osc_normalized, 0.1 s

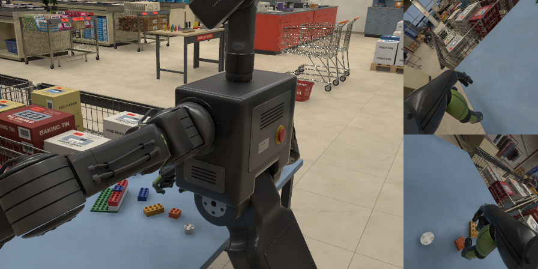R 308 -115 100, 0 0 -100, 71 71 0, 26, tips 16 18 106, 16 76 108, 6 43 74, -10 40 67, -21 39 60. L 338 567 130, 0 0 -100, -98 17 0, 74, tips 15 -2 124, 24 -91 126, 6 -91 125, -10 -40 66, -21 -39 59. Base. Camera -422 810 748, 52 -78 -35, -83 -56 2

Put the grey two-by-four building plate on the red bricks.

[0.003, -0.004, -0.002, 0.000, 0.000, 0.000, 0.44, 0.000, 0.000, 0.000, 0.000, 0.000, 0.000, 0.000, 0.000, 0.000, 0.000, 0.000, 0.000, 0.000, 0.000, 0.000, 0.004, -0.005, 0.002, 0.003, 0.001, 0.000, -0.55, 0.000, 0.000, 0.000, 0.000, 0.000, 0.000, 0.000, 0.000, 0.000, 0.000, 0.000, 0.000, 0.000, 0.000, 0.000, 0.022, -0.096, -0.066]
